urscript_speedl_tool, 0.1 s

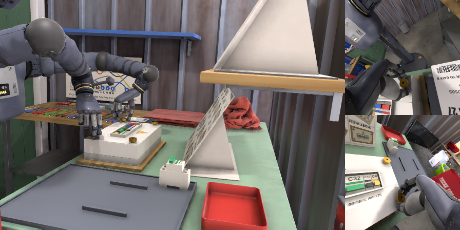R -253 270 979, 0 100 0, 50 0 -87, 23, tips 15 27 125, 24 65 125, 7 65 125, -10 40 66, -21 39 59. L -196 271 1247, -1 100 -1, 98 1 18, 24, tips 16 -27 125, 24 -66 125, 6 -66 125, -10 -40 66, -21 -39 59. Base. Camera 1192, 1 19 98, 100 -5 0

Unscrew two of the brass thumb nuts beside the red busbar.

speedl(in_tool([-0.003, -0.006, -0.001, 0.04, 0.01, 0.06]), a=5) # right
rq_move(204) # right
set_thumb([0.006, -0.002, -0.009]) # right
set_index([-0.010, -0.023, 0.000]) # right
set_middle([0.000, -0.027, -0.001]) # right
set_ring([0.000, 0.000, 0.000]) # right
set_little([0.000, 0.000, 0.000]) # right
speedl(in_tool([0.000, 0.000, 0.000, 0.00, 0.00, 0.00]), a=5) # left
rq_move(195) # left
set_thumb([0.000, 0.000, 0.000]) # left
set_index([0.000, 0.009, 0.000]) # left
set_middle([0.000, 0.000, 0.000]) # left
set_ring([0.000, 0.000, 0.000]) # left
set_little([0.000, 0.000, 0.000]) # left
set_base([0.000, 0.000, 0.00])
